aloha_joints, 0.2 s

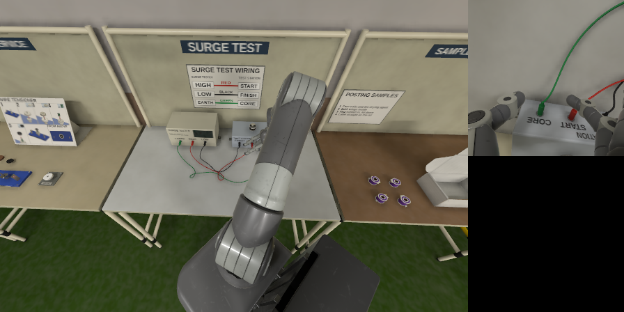R joints 72 50 15 92 -23 35 -112, 381 -556 88, 14 -12 -98, 63 78 0, 70, tips 0 -48 175, 30 124 157, 0 46 177, -30 124 158. Torso joints 880. Base. Head -45 50. Camera -5 102 895, 46 -45 -77, -71 -71 0
[1.260, 0.870, 0.255, 1.608, -0.402, 0.609, -1.955, 0.46, 0.000, -0.048, 0.175, 0.030, 0.124, 0.157, 0.000, 0.046, 0.177, -0.030, 0.124, 0.158, 0.880, 0.000, 0.000, 0.000, -0.785, 0.872]

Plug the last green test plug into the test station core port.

[1.280, 0.739, 0.253, 1.747, -0.388, 0.633, -1.929, 0.47, 0.000, -0.047, 0.174, 0.030, 0.125, 0.157, 0.000, 0.046, 0.176, -0.030, 0.125, 0.157, 0.880, 0.000, 0.000, 0.000, -0.784, 0.872]
